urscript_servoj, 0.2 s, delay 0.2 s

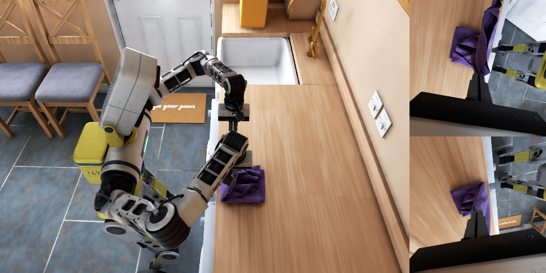R joints 128 32 -109 96 -52 80 -31, 423 -81 1136, 0 21 -98, -100 1 0, 2. L joints 106 33 -80 96 111 -97 -23, 425 85 1135, -1 -20 -98, -100 1 0, 2. Torso joints 418. Base. Camera 387 -644 1998, -6 64 -77, 100 4 -4
servoj([2.2395, 0.5565, -1.8952, 1.6837, -0.9082, 1.3903, -0.5348]) # right
rq_move(250) # right
servoj([1.8556, 0.5835, -1.3899, 1.6713, 1.9415, -1.6883, -0.4066]) # left
rq_move(250) # left
set_torso([0.418])
set_base([0.000, 0.000, 0.0000])

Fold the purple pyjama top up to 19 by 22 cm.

servoj([2.2404, 0.5572, -1.8950, 1.6849, -0.9082, 1.3898, -0.5339]) # right
rq_move(255) # right
servoj([1.8562, 0.5839, -1.3896, 1.6722, 1.9419, -1.6888, -0.4067]) # left
rq_move(252) # left
set_base([0.000, 0.000, 0.0003])
